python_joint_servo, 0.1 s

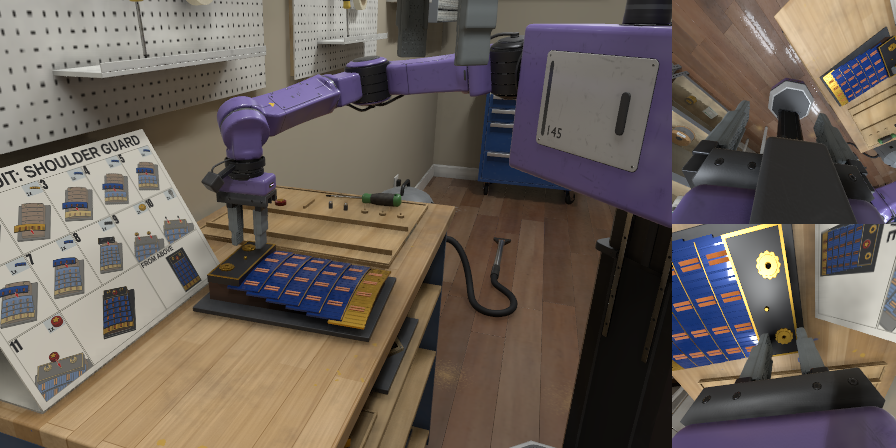R joints 80 49 92 80 53 99 -50, 579 -297 79, 0 -1 -100, 78 -62 1, 36. L joints 165 7 22 84 20 -102 53, 485 157 434, 0 0 -100, 0 -100 0, 94. Torso joints 736. Base. Camera 762 610 462, -34 -87 -36, -93 36 1
right.servo_j([1.389, 0.848, 1.597, 1.392, 0.931, 1.736, -0.881])
right.gripper.move(0.036)
left.servo_j([2.888, 0.130, 0.386, 1.473, 0.343, -1.785, 0.925])
left.gripper.move(0.094)
torso.move(0.736)
base.move(0.000, 0.000, 0.000)

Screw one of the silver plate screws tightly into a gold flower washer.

right.servo_j([1.410, 0.878, 1.594, 1.424, 0.934, 1.758, -0.891])
